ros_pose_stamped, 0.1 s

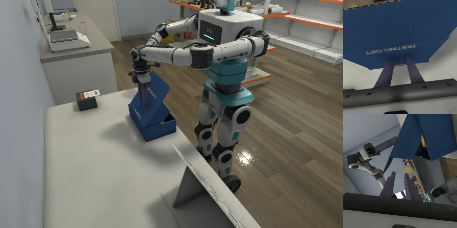R 428 -142 978, -7 100 0, -54 -3 -84, 28. L 540 47 946, 1 0 -100, -7 100 0, 40. Base. Camera 761 954 1522, -31 -75 -58, -92 39 -1
right_pose: {position: {x: 0.4284, y: -0.1418, z: 0.9775}, orientation: {x: -0.684, y: 0.176, z: 0.222, w: 0.673}}
right_gripper: {position: 0.0277}
left_pose: {position: {x: 0.5397, y: 0.0474, z: 0.9463}, orientation: {x: -0.035, y: 0.999, z: 0.001, w: 0.004}}
left_gripper: {position: 0.0397}
base: {forward: 0.0000, left: 0.0000, turn_left: 0.000}

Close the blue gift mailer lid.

right_pose: {position: {x: 0.4284, y: -0.1420, z: 0.9773}, orientation: {x: -0.684, y: 0.176, z: 0.222, w: 0.673}}
left_pose: {position: {x: 0.5346, y: 0.0474, z: 0.9423}, orientation: {x: -0.035, y: 0.999, z: 0.002, w: 0.003}}
left_gripper: {position: 0.0403}
